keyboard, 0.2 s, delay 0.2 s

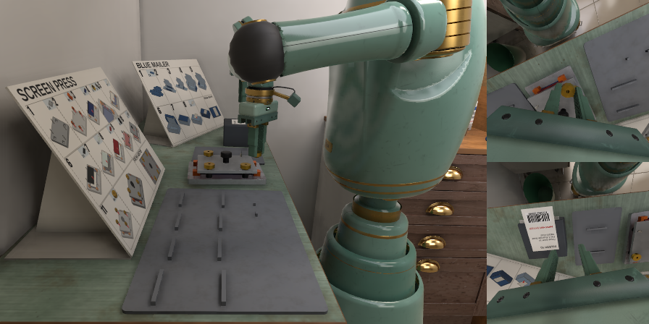R 7 171 1177, 0 100 0, 19 0 -98, 40. L 45 247 859, 0 100 -1, -55 0 -84, 25. Base. Camera 334, 2 31 95, 100 -5 0

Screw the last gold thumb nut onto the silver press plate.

L> a6 f1 w14 q8 x3
